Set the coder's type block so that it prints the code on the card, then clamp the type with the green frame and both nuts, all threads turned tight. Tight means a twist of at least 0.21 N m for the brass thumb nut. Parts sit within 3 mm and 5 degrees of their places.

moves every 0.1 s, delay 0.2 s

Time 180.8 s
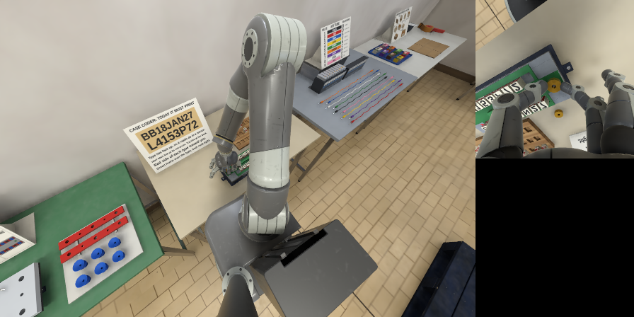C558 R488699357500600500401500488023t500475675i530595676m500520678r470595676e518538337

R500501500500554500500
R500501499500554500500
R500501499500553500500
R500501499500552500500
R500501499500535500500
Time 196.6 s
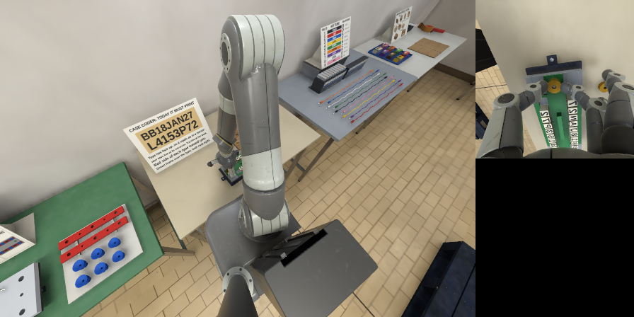C558 R488700357500600500455500589022t500475675i530596676m500520677r470600674e508537334

R499500500500506500500
Rt500516494m500476490r500499500
hold
R499499500500497500500t500510497m500485495
R499499499500493500500t500502499m500497499r500501500
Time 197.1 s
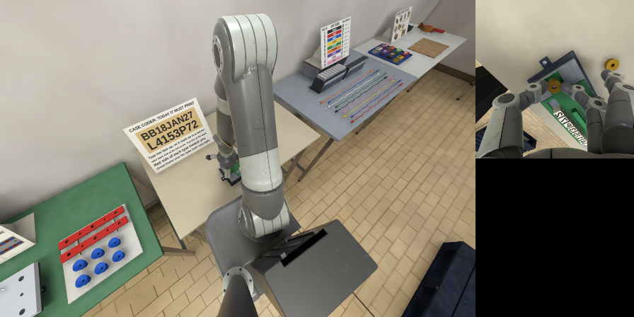C558 R489700357500600500498500600022t500476675i530594676m500521677r470595676e505537333

R499500499500482500500t500499500m500501500e507500504
R499500500500462500500t500498500m500502500
R499500500500448500500t500496500m500503500
R500500500500444500500
R500500500500443500500
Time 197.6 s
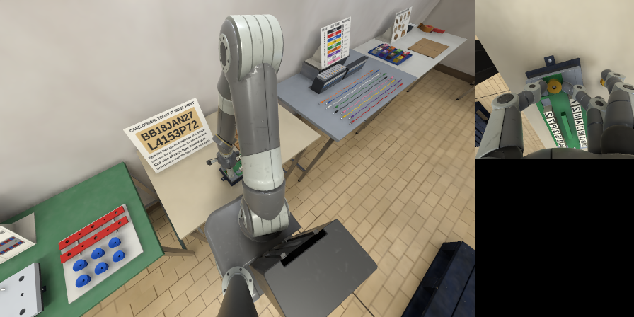C558 R488700357500600500457500590027t500473675i530594676m500524678r470596676e508537334

R500500499500444500500i500506498m500502500r500505497
R500500499500444500500i500518491m500502500r500516491
R500500499500444500500i500520489m500502500r500520488
R500500500500445499500i500515490r500516490
R500500500500446500500i500511492r500512491
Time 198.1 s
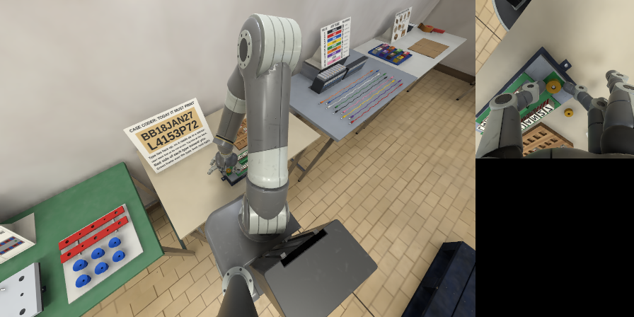C558 R488700357500600500400500502033t500471675i530606671m500527678r470605671e517538337

R500500500500447500500i500509492r500509493
R501500500500449500500t500499501i500507494
R500500500500449500500i500503497r500504497e518507506
R500500500500449500500i500505496r500502498
R501500500500450500500
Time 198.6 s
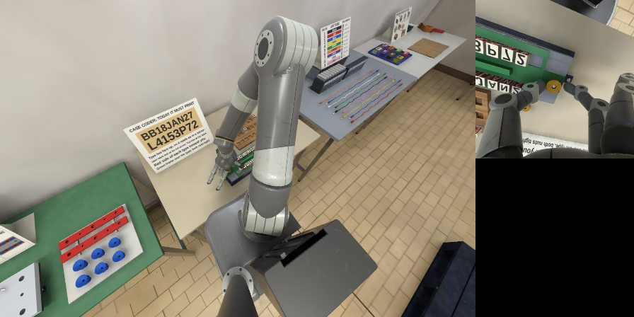C558 R488700357500600500448500414034t500470676i530619662m500527678r470623659e526541341

R500500499500451500500
R500500499500451500500i500504496r500503497e516508506
R501500500500463500500
R501500501500483500500
Ri500504496
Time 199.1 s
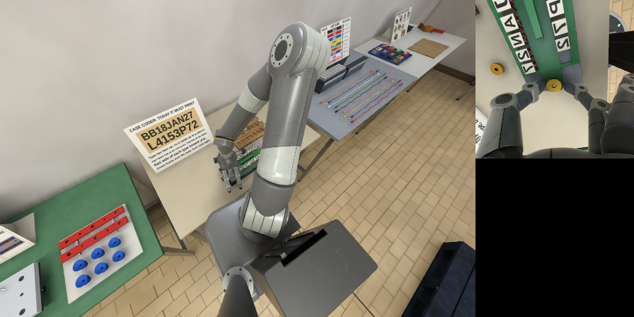C558 R489700357500600500534500406035t500469676i530622659m500527678r470621660e535545344

hold
hold
R500500500500502500500t500506500i500503497m500495500r500503497
R500500500500503500500
R500500500500504500500t500506500m500495500
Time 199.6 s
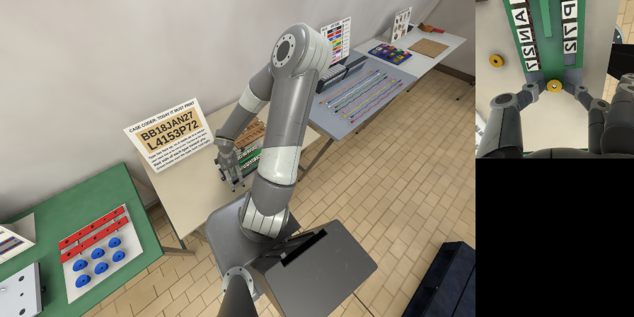C558 R488700357500600500547500412035t500469676i530622660m500527678r470622660e536545344

R500500500500504500500t500503499m500497499
R500500499500505500500t500510496i500501499m500486495r500501499
R500500499500509500500t500517493i500498502m500475489r500497502
R500500499500526500500t500519492i500494505m500473488r500494505e486493495
R500499500500543500500t500520493i500493505m500474489r500493505
